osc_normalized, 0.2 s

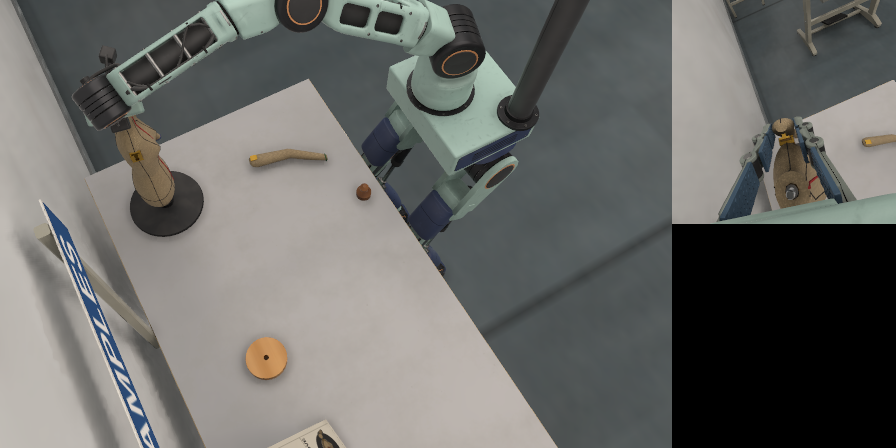R 657 -230 330, -8 -61 -79, -99 15 -1, 32. Base. Camera 645 615 1344, -21 -36 -91, -88 48 1

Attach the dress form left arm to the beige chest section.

[-0.002, -0.001, -0.010, 0.000, 0.000, 0.000, 0.68, 0.000, 0.000, 0.000]
